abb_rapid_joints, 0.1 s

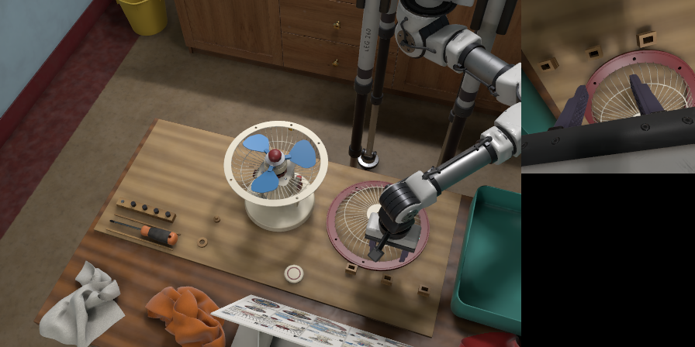R joints -58 102 100 102 -100 -78 -42, 741 66 92, 0 0 -100, 0 -100 0, 60. Torso joints 684. Base. Camera 1351 94 1297, -49 -27 -83, -37 93 -8
MoveAbsJ [-57.8,102.2,99.8,102.4,-100.3,-78.0,-42.3], vmax, fine, tool0;
g_MoveTo 60.3;
Set_torso [683.7];
Set_base [0.0,0.0,0.0];

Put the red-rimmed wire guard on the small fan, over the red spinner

MoveAbsJ [-56.2,102.4,99.2,102.0,-100.7,-78.6,-43.5], vmax, fine, tool0;
Set_base [0.0,-0.2,0.0];
